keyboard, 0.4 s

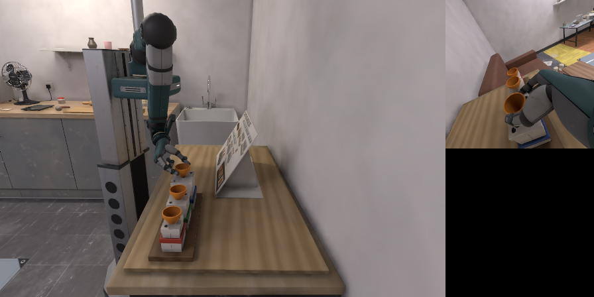R -137 355 729, 81 48 -34, -47 17 -87, 32, tips 15 12 124, 15 73 125, 7 45 63. Base. Camera 528, 1 36 93, 100 -2 0

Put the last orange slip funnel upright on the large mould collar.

> f6 x15
